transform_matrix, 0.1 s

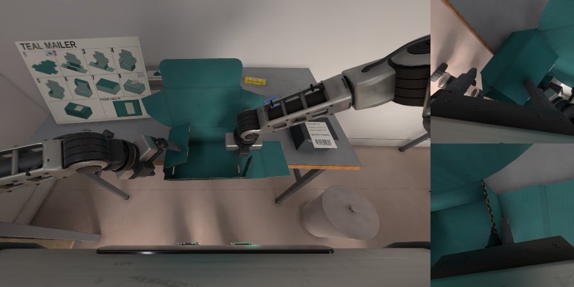R 414 -87 17, 22 0 -98, 2 -100 0, 2. L 332 154 101, 38 -34 -86, 46 -74 49, 106. Base. Head 0 56. Camera 110 0 520, 56 0 -83, 0 -100 0
right matrix: 0.976 0.023 0.217 0.414 0.022 -1.000 0.003 -0.087 0.217 0.002 -0.976 0.017; gripper: 0.002
left matrix: 0.806 0.457 0.375 0.332 0.579 -0.739 -0.344 0.154 0.120 0.494 -0.861 0.101; gripper: 0.106
base: 0.000 0.000 0.000
head: -0.002 0.978

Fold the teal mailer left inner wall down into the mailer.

right matrix: 0.976 0.020 0.215 0.412 0.021 -1.000 -0.003 -0.086 0.215 0.007 -0.977 0.012; gripper: 0.000
left matrix: 0.733 0.557 0.392 0.327 0.673 -0.677 -0.297 0.149 0.100 0.481 -0.871 0.102
